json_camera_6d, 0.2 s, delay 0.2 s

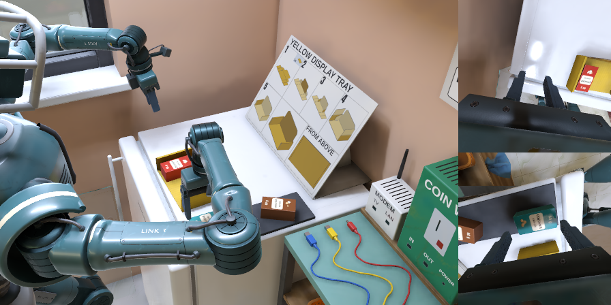R -49 131 1135, 0 78 63, -92 24 -30, 93. L -220 -142 1380, 16 72 67, 43 56 -70, 35. Base. Camera 893, 1 -78 -63
{"right": {"position": [-0.049, 0.131, 1.135], "rotation": [0.389, 0.577, -0.718, -0.921, 0.243, -0.304], "gripper": 0.093}, "left": {"position": [-0.220, -0.142, 1.380], "rotation": [0.888, -0.401, 0.225, 0.433, 0.564, -0.704], "gripper": 0.035}, "base": [0.000, 0.000, 0.000]}

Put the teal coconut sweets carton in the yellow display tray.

{"right": {"position": [-0.050, 0.163, 1.153], "rotation": [0.389, 0.577, -0.718, -0.921, 0.243, -0.303], "gripper": 0.107}, "left": {"position": [-0.220, -0.142, 1.380], "rotation": [0.888, -0.401, 0.225, 0.432, 0.564, -0.704], "gripper": 0.035}, "base": [0.000, 0.000, 0.000]}
